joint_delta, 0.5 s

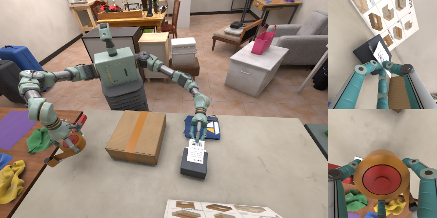R joints 124 36 -127 70 -92 103 -151, 577 -322 939, -1 0 -100, 80 -60 0, 100, tips 0 -59 147, 52 27 147, -51 26 147. L joints 68 41 -54 59 -81 40 -57, 785 284 896, 79 -55 -28, 23 -16 96, 0, tips 0 8 146, 5 -3 146, -5 -3 147. Torso joints 205. Base. Camera 1132 22 1561, -68 20 -71, 34 94 -7

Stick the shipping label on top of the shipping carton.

R501499499499500503498485t500532496i468477493m532475493 L517514488522486503535509t500485492i482510487m521512484 B500500500
